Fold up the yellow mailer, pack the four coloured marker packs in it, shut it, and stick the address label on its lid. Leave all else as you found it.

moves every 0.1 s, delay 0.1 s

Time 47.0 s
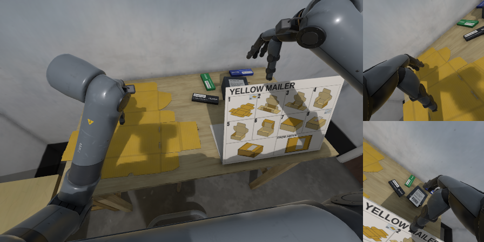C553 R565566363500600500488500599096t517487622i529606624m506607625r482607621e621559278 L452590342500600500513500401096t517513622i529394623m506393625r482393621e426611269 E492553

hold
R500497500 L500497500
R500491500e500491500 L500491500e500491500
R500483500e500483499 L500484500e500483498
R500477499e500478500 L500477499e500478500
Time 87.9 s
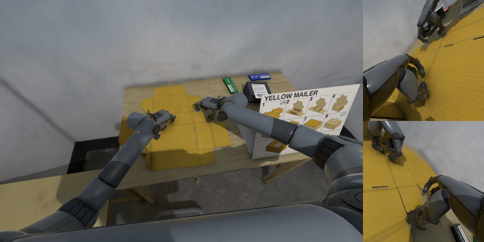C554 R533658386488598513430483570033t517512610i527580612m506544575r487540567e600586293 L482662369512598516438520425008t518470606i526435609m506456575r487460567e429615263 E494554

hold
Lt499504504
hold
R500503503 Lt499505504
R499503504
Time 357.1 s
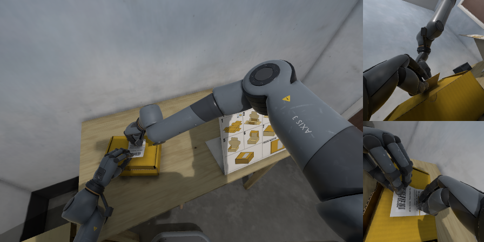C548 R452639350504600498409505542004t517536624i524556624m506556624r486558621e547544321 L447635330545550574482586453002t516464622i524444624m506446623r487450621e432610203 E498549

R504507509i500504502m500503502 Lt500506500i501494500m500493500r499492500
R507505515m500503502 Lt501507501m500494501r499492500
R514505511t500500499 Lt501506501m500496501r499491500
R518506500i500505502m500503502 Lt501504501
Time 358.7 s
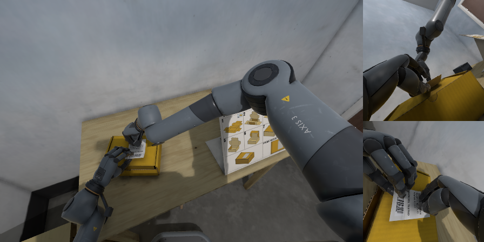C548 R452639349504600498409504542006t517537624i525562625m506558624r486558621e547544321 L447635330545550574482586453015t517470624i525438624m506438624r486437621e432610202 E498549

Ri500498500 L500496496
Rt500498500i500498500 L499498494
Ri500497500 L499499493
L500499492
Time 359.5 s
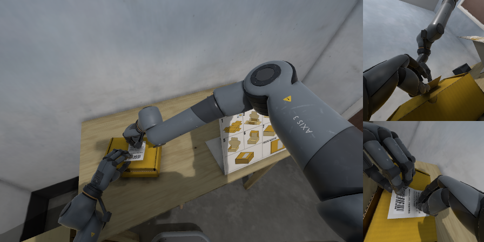C548 R452639347504600498409505542003t517536623i524554624m506556623r486558621e547544321 L447634325545550574482586453016t516471624i525438624m506438624r486437621e433608199 E498549

R503506501i500504501 L499499493
Ri500505502m500503502 L499499492
Ri500506501 L500500494t499500500
Ri501506502m500503502 L500501495
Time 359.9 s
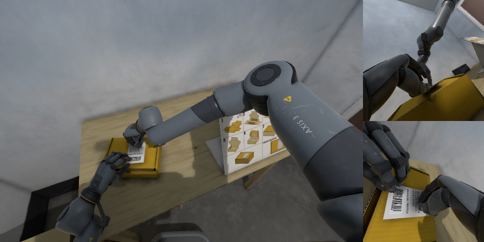C548 R452639348504600498409505542004t517536623i524555624m506557624r486558621e547545321 L447634323545550574482586453015t518469623i525438624m506438624r486437621e433606197 E498549

Rm500503502 L500501494
Ri501506502 L500500493
Ri501507502 L500500496
Rm500504502
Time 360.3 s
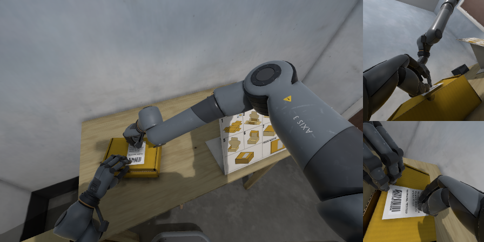C548 R452639348504600498409505542004t517536623i524556624m506557624r486558621e547544321 L447634320545550574482586453015t517469623i525438624m506438624r486437621e434605195 E498549

Ri501507502
Ri501508502m500504503
hold
hold
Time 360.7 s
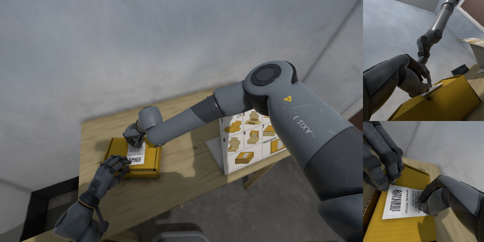C548 R452639348504600498409505542005t517536623i524557624m506557624r486558621e547544321 L447634320545550574482586453015t517469623i525438624m506438624r486437621e434605195 E498549

hold
L499502502
hold
Rm500505502 L499501502
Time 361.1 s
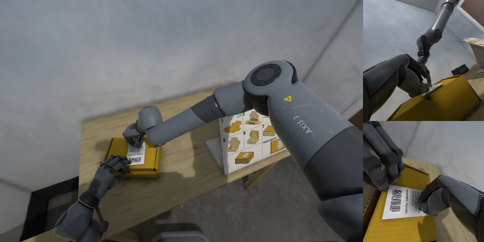C548 R452639348504600498409505542005t517536623i524558624m506557624r486558621e547544321 L447634320545550574482586453015t517469623i525438624m506438624r486437621e434605195 E498549

hold
Ri501506502
Rm500505503 L500498493t500506500i501494500m500493500r499494500
L499493476t500511500i501489500m500488500r499489500
R502507495 L493487467t500516500i501484500m500484500r499488501
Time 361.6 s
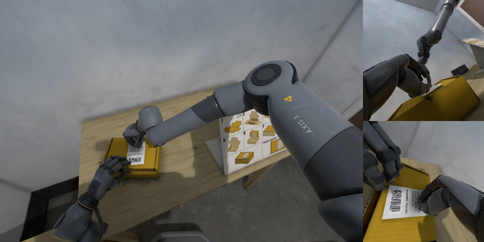C548 R452639348504600498409505542005t517536623i524558625m506557625r486558621e547544321 L447632315545550574482586453026t517474623i525432624m506432624r486432621e435602190 E498549

R502507483500501499500m500506503 L482482472t500514500i501487500m500487500r499487500
R502508471 L472479482
R502509467e509511500 L466479489
R502510466i500501501m500502501e505510500 L463479491
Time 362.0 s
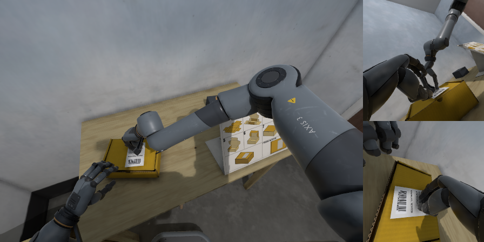C548 R452639339504600499410504543010t517536623i525562626m506561627r486558621e552547321 L436624306545550574482586453052t517487623i527420624m506419624r484419621e431593183 E498549

R503511465i500500501e503510500 L462480491
R508510471i500499500m500500499e508510499 L470484493
R518509485498500498500i500498499e514505499 L485492497e496497501
R521509501m500499499e512499500
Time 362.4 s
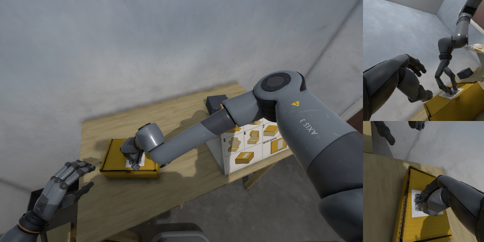C548 R455640329503600499410504543010t517536623i525563626m506561626r486558621e557550321 L424618303545550574482586453052t516488623i527419624m506419624r484419621e427590182 E498549

R516508516i500496498m500497499 L501501502500500500500
R509507527i500495498
R504506533i500497499
R500504531i500498500
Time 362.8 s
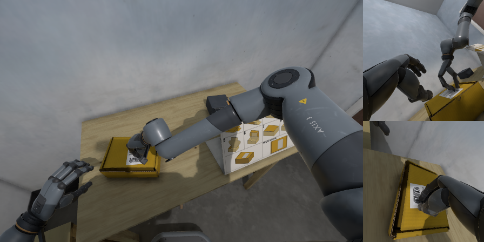C548 R459640338504600498410505543003t517536623i524555623m506556623r486558621e557547321 L424617303545550574482586453052t516488623i527419624m506419624r484419621e427590182 E498549

R494503526i500501501
R485504518i500503502m500503502e476497500
R477504510t500502500i500505502m500504502e471500499
R474505499t500504500m500504503e475505498
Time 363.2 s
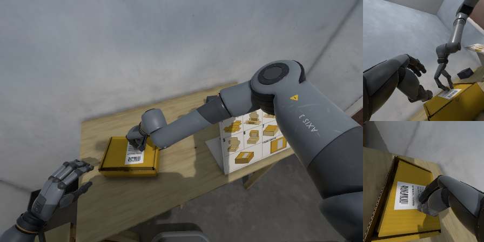C548 R453640346505600498410505543005t516533624i524553623m506555623r486558621e547544321 L424617303545550574482586453052t516488623i527419624m506419624r484419621e426590182 E498549

R479505487t501505499i501507502m500505502e486508498
R488505477i501508502m500505503
R495506471t502505499m500505503 L500500500
R500507468t500501500i501506502
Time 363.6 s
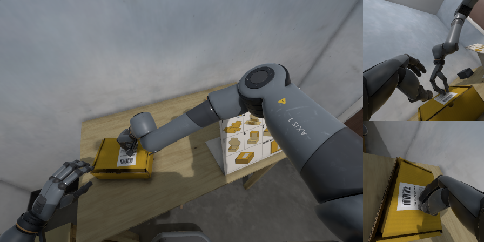C548 R447640338505600499410505543004t517537623i524557624m506557624r486558621e545547320 L424618303545550574482586453052t516488623i527419624m506419624r484419621e427590182 E498549

R502507467t500499500m500504502
R502508473
R501508484
hold
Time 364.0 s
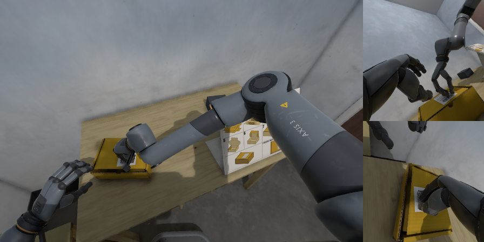C548 R447640329504600499410504543006t517536623i525560625m506559625r486558621e548550321 L424617303545550574482586453052t516488623i527419624m506419624r484419621e427590182 E498549

Ri500502500m500502501
Ri500501500
hold
R502507497m500501501
Ri500500501 L500500500
hold
Ri500499500
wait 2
R498502496m500500501
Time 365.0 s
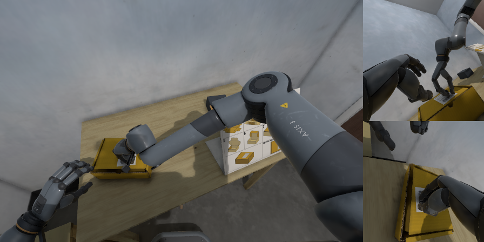C548 R447640329504600499410504543006t517536623i525559625m506558625r486558621e548550320 L424617303545550574482586453052t516488623i527419624m506419624r484419621e427590182 E498549

R493497496i500499499 L500500500
R484497495m500501500e485494498
R479499495m500500499
R484503496m500499499
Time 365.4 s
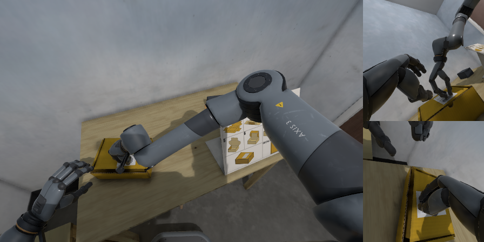C548 R443639327505600498410506543005t517536623i524558624m506559625r486558621e544549320 L424617303545550574482586453052t516488623i527419624m506419624r484419621e427590181 E498549

R491506500
R497505509
R499502517
R499502524i500502501m500503501
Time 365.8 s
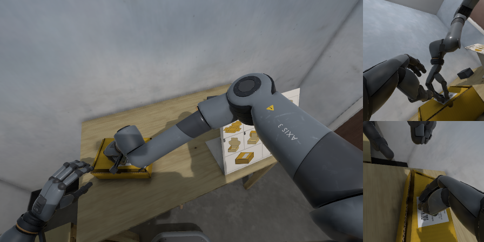C548 R438640330505600498410506543003t517536623i524556624m506556624r486558621e539550319 L424617303545550574482586453052t516488623i527419624m506419624r484419621e427590182 E498549

R498502525
R499501525i500502502e493495499
R500501524i500503502m500503502e492495499
R500502524i500504502m500503502e493496498
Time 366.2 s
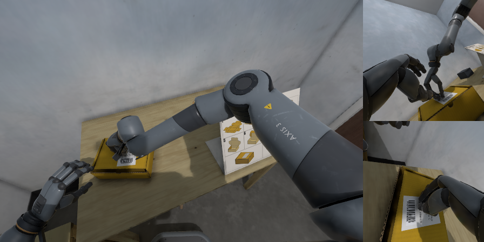C548 R438639340505600498410505543003t517536623i524555624m506557624r486558621e536547319 L424617303545550574482586453052t516488623i527419624m506419624r484419621e427590182 E498549

R499500524e491497498
R499487519i500505501e496488499
R499475511e500480500
R500478505i500500499m500499500
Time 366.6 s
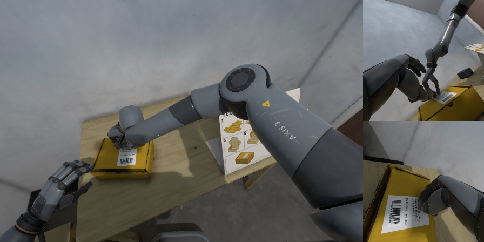C548 R438634347505600498410506543007t517536623i525560625m506559625r486558621e535542318 L424617302545550574482586453052t516488623i527419624m506419624r484419621e427590181 E498549

R500491501i500498499m500499499
hold
R500500500
hold
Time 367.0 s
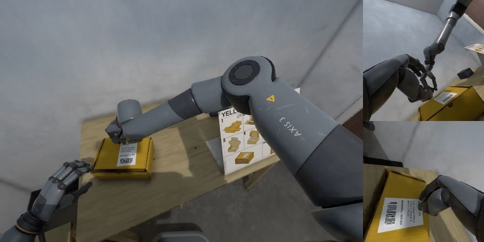C548 R437632347505600498410506543005t517536623i524558625m506558625r486558621e534541318 L424617303545550574482586453052t516488623i527419624m506419624r484419621e427590181 E498549

hold
R504480498t500496500i500503500m500503500r500504500 Lt500502500i500498500m500498500r500498500
R510461496t500490500i501509500m500509500r499509500 Lt500507500i501492500m500492500r499492500
R521459491t500486500i501514500m500514500r499509500 Lt500513500i501487500m500487500r499487500
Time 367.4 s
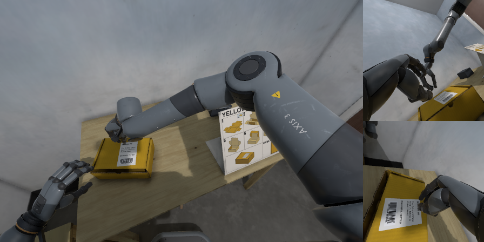C548 R439624346505600498410505543012t517533623i525561624m506562624r486562621e538535319 L424617302545550574482586453057t516490623i527417624m506416624r484416621e427590181 E498549

R532467486t500483500i502517500m500515500r499511500e535469501 Lt500516500i501485500m500484500r499485500
R539472484t500482500i502517500m500517500r499514500e540470498 Lm500489500
R541474483t500482500i502517500m500518500r498519500e542473495
R541474482t500482500i502517500m500518500r498522500e542475492 Li500498500
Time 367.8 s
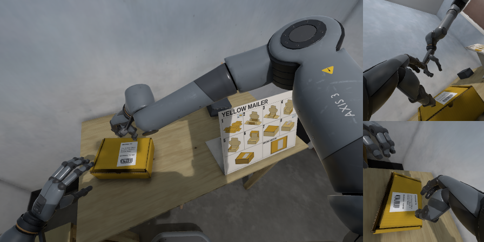C548 R454611340505600498410505543055t517511624i527583625m506583625r485579621e555523318 L424617303545550574482586453088t516506623i528402625m506401625r483401621e427590181 E498549

R537475482t500483500i502516500m500517500r498518500e539477489
R523485488r499513500e523485492
R509496495m500505500
hold
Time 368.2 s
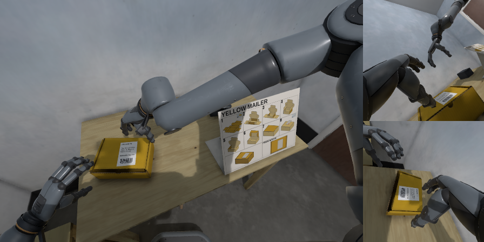C548 R465604335504600498410505543088t517495623i528599625m506599625r483599622e566517315 L424617303545550574482586453089t516506623i528401625m506401625r483401621e426590182 E498549

hold
hold
hold
L501499499
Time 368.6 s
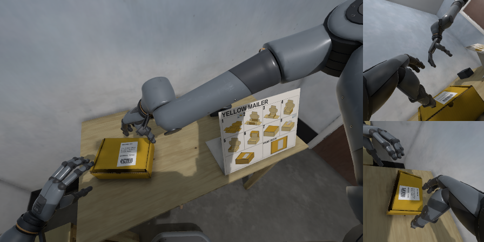C548 R465604335505600498410506543088t517494623i528599625m506599625r483599622e566517315 L424618303545550574482586453089t516506623i528401625m506401625r483401621e427590181 E498549

R501499500 L501499499
hold
R500500500
hold
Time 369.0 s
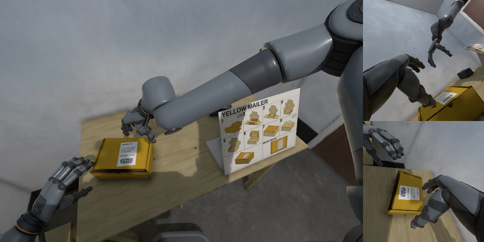C548 R465604335505600498410506543088t517494623i528599625m506599625r483599622e566517315 L424617302545550574482586453089t516506623i528401625m506401625r483401621e427590181 E498549

hold
hold
hold
hold
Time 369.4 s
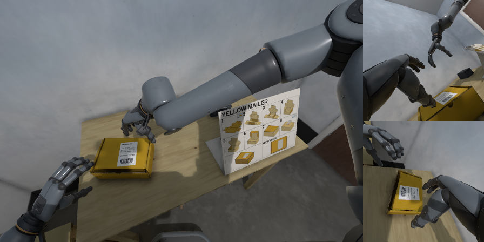C548 R465604335505600498410506543088t517494623i528599625m506599625r483599622e566517315 L424617302545550574482586453089t516506623i528401625m506401625r483401621e427590181 E498549

hold
hold
hold
hold
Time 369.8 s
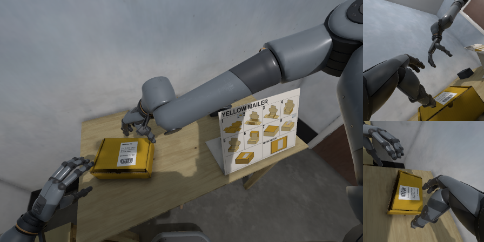C548 R465604335505600498410506543088t517494623i528599625m506599625r483599622e566517315 L424617302545550574482586453089t516506623i528401625m506401625r483401621e427590181 E498549

done
